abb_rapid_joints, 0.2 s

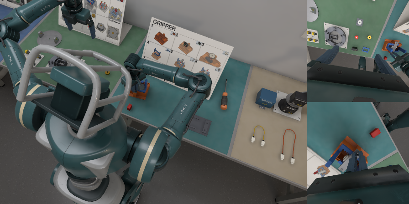R joints 95 13 -100 102 -87 81 -155, 385 15 70, 0 0 -100, -90 44 0, 8. L joints 117 56 -93 94 -72 109 -138, 444 302 282, -1 0 -100, 1 -100 0, 110. Torso joints 329. Base. Camera -153 -279 1040, 46 16 -87, 40 -92 4
T_ROB_R: MoveAbsJ [95.3,12.9,-99.9,101.8,-86.8,80.7,-155.5], vmax, fine, tool0;
T_ROB_R: g_MoveTo 7.8;
T_ROB_L: MoveAbsJ [117.1,55.6,-92.5,94.3,-72.4,108.9,-138.1], vmax, fine, tool0;
T_ROB_L: g_MoveTo 110.0;
Set_torso [329.4];
Set_base [0.0,0.0,0.0];

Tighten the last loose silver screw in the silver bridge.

T_ROB_R: MoveAbsJ [95.3,12.8,-100.2,101.6,-86.6,80.5,-126.6], vmax, fine, tool0;
T_ROB_R: g_MoveTo 0.0;
